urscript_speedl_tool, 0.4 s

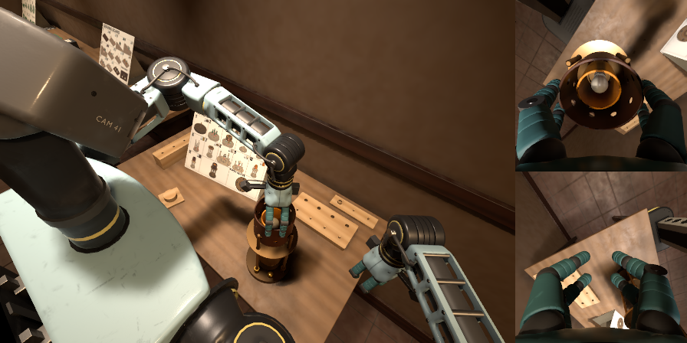R 288 597 211, 0 100 0, -92 0 -40, 29, tips 19 -22 131, 19 23 131, -19 22 131, -19 -22 131. L 59 548 364, -1 100 1, 1 -1 100, 104, tips 18 60 132, 19 -61 131, -19 -60 132, -19 61 131. Base. Camera 857, 2 72 69, 100 -2 0

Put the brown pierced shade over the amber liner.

speedl(in_tool([0.000, 0.000, 0.000, 0.00, 0.00, 0.00]), a=5) # right
rq_move(189) # right
set_thumb([0.000, 0.000, 0.000]) # right
set_index([0.000, 0.000, 0.000]) # right
set_middle([0.000, 0.000, 0.000]) # right
set_ring([0.000, 0.000, 0.000]) # right
speedl(in_tool([0.001, -0.002, 0.033, 0.00, 0.01, 0.00]), a=5) # left
rq_move(50) # left
set_thumb([0.000, 0.000, 0.000]) # left
set_index([0.000, 0.000, 0.000]) # left
set_middle([0.000, 0.000, 0.000]) # left
set_ring([0.000, 0.000, 0.000]) # left
set_base([0.000, 0.000, 0.000])
